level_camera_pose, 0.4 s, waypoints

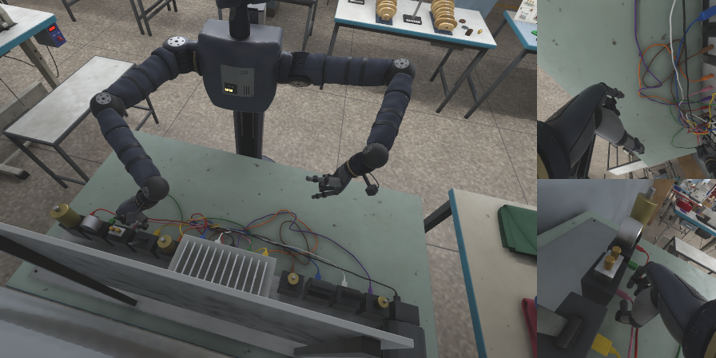R -410 827 360, -6 97 -25, -97 0 22, 15, tips 18 25 106, 17 66 107, 7 44 67, -10 41 59, -22 41 53. L 184 708 459, -94 34 3, -34 -94 1, 71, tips 15 12 123, 15 -105 124, 7 -43 74, -10 -40 66, -22 -39 60. Base. Camera 862, 4 82 57, 100 -5 0
R397707340494597475403500522015t500500500i500500500m500500500r500500500l500500500 L546677365406534503466406501071t500500500i500500500m500500500r500500500l500500500 B500500500

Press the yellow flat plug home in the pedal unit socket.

R398701342494597475403500522013t499502500i500501500m499500506r500500505l500499505 Li500499499r500501500
